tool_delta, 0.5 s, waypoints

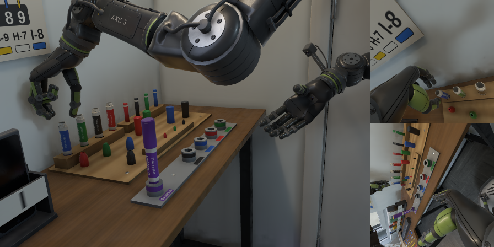R 199 214 744, -67 -8 -74, -49 79 37, 96, tips 15 -12 123, 21 106 124, 4 106 125, -13 107 122, -28 104 102. L -272 179 694, 0 100 0, 100 0 -8, 34, tips 15 -23 124, 24 -72 125, 6 -71 125, -10 -40 66, -22 -39 59. Camera 1045, -2 30 95, 100 6 0

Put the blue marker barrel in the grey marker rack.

R500500500500500500500t500500500 L499501548500500500501t500500500i500500500m500500500r500500501l500500500
